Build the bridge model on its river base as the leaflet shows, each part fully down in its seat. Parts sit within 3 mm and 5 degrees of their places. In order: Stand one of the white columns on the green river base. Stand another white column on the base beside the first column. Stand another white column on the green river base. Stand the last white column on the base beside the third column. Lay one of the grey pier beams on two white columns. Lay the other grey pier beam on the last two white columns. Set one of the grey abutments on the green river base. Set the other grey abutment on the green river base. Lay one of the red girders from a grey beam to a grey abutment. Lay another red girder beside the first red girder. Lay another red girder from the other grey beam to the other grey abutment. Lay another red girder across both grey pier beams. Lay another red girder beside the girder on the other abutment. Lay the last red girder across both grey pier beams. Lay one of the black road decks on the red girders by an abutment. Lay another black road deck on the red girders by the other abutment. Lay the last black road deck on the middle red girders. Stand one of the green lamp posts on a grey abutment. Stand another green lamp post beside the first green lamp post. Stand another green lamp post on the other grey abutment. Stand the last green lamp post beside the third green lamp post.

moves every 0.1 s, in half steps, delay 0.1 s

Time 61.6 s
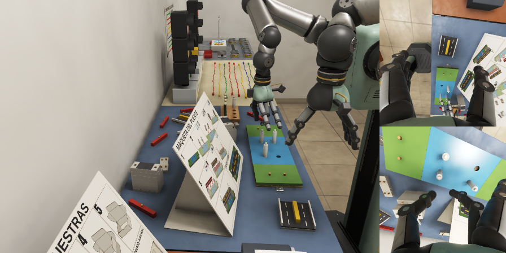C525 R557628534500600499533499405026t500477644i523603629m500521647r477603629e559525599 L571593423500600500400500506126t500576645i523426647m500426647r477426647e641503400

R496500580e524502573
R496498580e528504573
R494498580500502500500e529504570
R494500580e533506570
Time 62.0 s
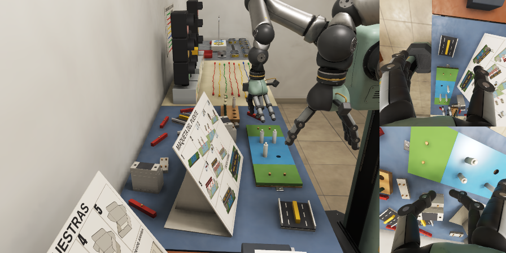C525 R556627551500600499532499405026t500477644i523603629m500521647r477603629e564525616 L571593423500600500400500506126t500576645i523426647m500426647r477426647e642503400

R494500578e537508567
R494498578e541510564
R494496580e542510562
R496498578e544512560
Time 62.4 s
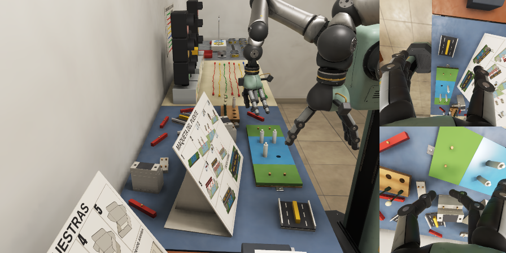C525 R554627568501600499532499405026t500477644i523603629m500521647r477603629e573527632 L571593423500600500400500506126t500576645i523426647m500426647r477426647e641503400

R496500578e545514556
R494500580
R494498578
R494500578502502500500
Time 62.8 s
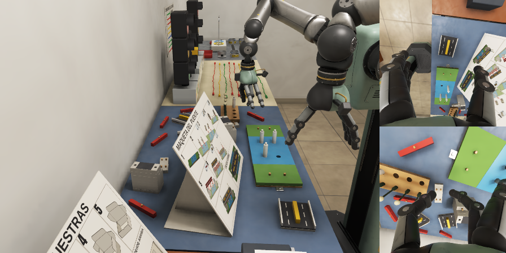C525 R552627586501600499532499405026t500477644i523603629m500521647r477603629e584530645 L571593423500600500400500506126t500576645i523426647m500426647r477426647e641503400

R494500578
R494498580
R494496580500502502500e550518535
R494498580
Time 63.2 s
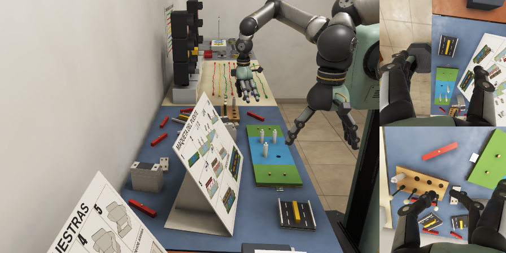C525 R551627603501600499531499405026t500477644i523603629m500521647r477603629e595536655 L571593423500600500400500506126t500576645i523426647m500426647r477426647e641503400

R494498580
R494498580
R494502576
R493508572
